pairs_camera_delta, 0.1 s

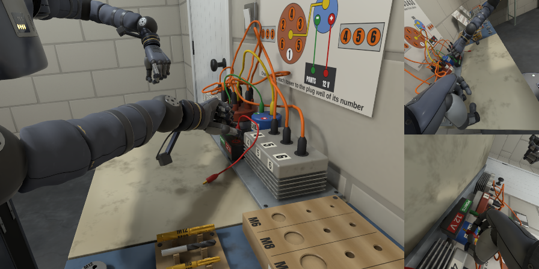R 96 -11 665, 95 25 19, -10 -31 94, 0, tips 19 35 106, 19 55 108, 7 46 62, -10 44 55, -22 43 51. L -173 -175 948, -9 96 28, -53 -28 80, 11, tips 17 -29 106, 18 -65 107, 7 -44 74, -10 -40 66, -22 -39 59. Base. Camera 321, -6 -93 -37

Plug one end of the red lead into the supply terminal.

R: position x=+0 y=+0 z=+0 grip=-1 thumb thumb_x=+1 thumb_y=+10 thumb_z=-5 index index_x=+2 index_y=-10 index_z=-6 middle middle_x=+0 middle_y=+0 middle_z=+0 ring ring_x=+0 ring_y=-1 ring_z=+1 little little_x=+0 little_y=+0 little_z=+0 | L: position x=+0 y=+0 z=+0 grip=+1 thumb thumb_x=+0 thumb_y=+0 thumb_z=+0 index index_x=+0 index_y=+0 index_z=+0 middle middle_x=+0 middle_y=+0 middle_z=-1 little little_x=+0 little_y=+0 little_z=+0
